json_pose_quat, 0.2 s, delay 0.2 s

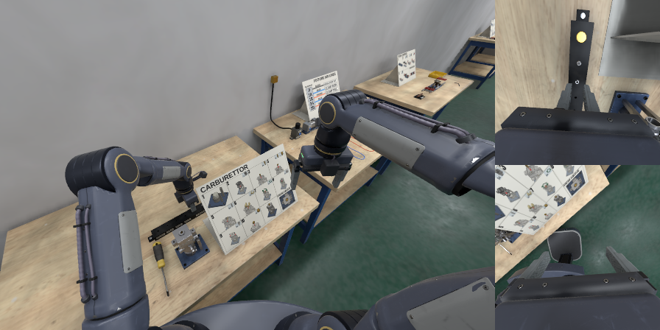R 391 -214 369, 0 0 -100, 0 -100 0, 110. L 550 209 64, 0 0 -100, -84 -55 0, 22. Base. Camera 56 -6 771, 72 -4 -69, -6 -100 0
{"right": {"position": [0.391, -0.214, 0.369], "rotation": [0.000, -1.000, 0.001, 0.001], "gripper": 0.110}, "left": {"position": [0.550, 0.209, 0.064], "rotation": [0.001, 0.880, -0.475, 0.000], "gripper": 0.022}, "base": [0.000, 0.000, 0.000]}

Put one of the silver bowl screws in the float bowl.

{"left": {"position": [0.552, 0.207, 0.055], "rotation": [0.001, 0.880, -0.475, 0.002]}}
